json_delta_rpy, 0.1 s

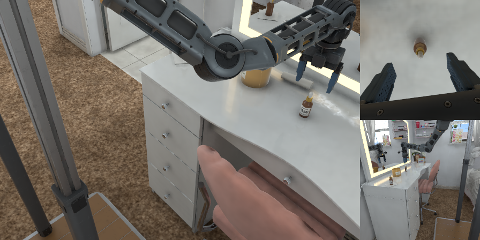R 833 -381 441, 0 -1 -100, 16 -99 1, 86. Camera -60 -716 1097, 51 52 -69, 72 -69 2

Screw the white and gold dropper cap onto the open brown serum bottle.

{"arm": {"position": {"x": -6.4, "y": 1.9, "z": 10.1}, "rotation": {"roll": 0.2, "pitch": -0.1, "yaw": 0.0}, "grip": 1.00}}
